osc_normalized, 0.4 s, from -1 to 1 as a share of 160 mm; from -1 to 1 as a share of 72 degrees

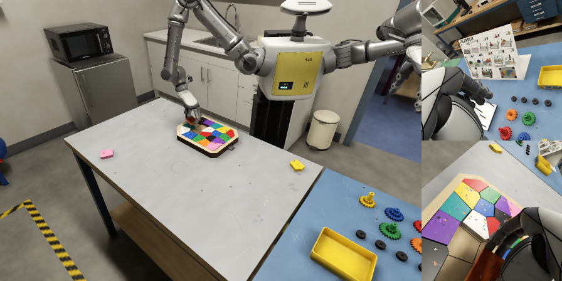R 134 -520 929, -5 -8 -100, 78 61 -9, 53, tips 13 16 134, 26 85 135, 7 86 135, -11 47 60. L 616 117 1240, 0 0 -100, -100 0 0, 104, tips 9 10 133, 25 -112 135, 7 -113 135, -11 -113 131. Base. Camera 1199 -511 1543, -81 7 -58, 9 100 0

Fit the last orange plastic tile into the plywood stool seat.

[-0.135, 0.078, -0.082, 0.002, 0.009, 0.123, 0.26, 0.000, 0.000, 0.000, 0.000, 0.000, 0.000, 0.000, 0.000, 0.000, 0.000, 0.000, 0.000, 0.003, -0.001, -0.001, 0.000, 0.000, 0.000, -1.00, 0.000, 0.000, 0.000, 0.000, 0.000, 0.000, 0.000, 0.000, 0.000, 0.000, 0.000, 0.000, 0.000, 0.000, 0.000]
